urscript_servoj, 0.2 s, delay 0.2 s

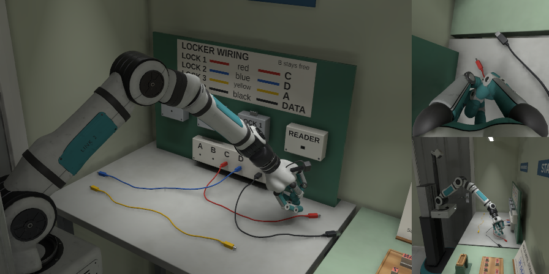R joints 20 46 85 118 -25 87, 734 -344 71, 39 -54 -75, -44 61 -66, 32, tips 0 19 122, -21 6 82, 16 21 147, -16 21 146, 11 13 100. Torso joints 613. Base. Camera -394 -711 788, 77 48 -41, 53 -85 1
servoj([0.3470, 0.8004, 1.4881, 2.0617, -0.4421, 1.5115])
rq_move(203)
set_thumb([0.000, 0.019, 0.122])
set_index([-0.021, 0.006, 0.082])
set_middle([0.016, 0.021, 0.147])
set_ring([-0.016, 0.021, 0.146])
set_little([0.011, 0.013, 0.100])
set_torso([0.613])
set_base([0.000, 0.000, 0.0000])

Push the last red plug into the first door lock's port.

servoj([0.3441, 0.8219, 1.4633, 2.0540, -0.4414, 1.5136])
rq_move(195)
set_thumb([0.000, 0.027, 0.109])
set_index([-0.020, 0.006, 0.092])
set_middle([0.016, 0.022, 0.147])
set_ring([-0.015, 0.021, 0.147])
set_little([0.018, 0.009, 0.094])
set_base([0.000, 0.000, -0.0001])
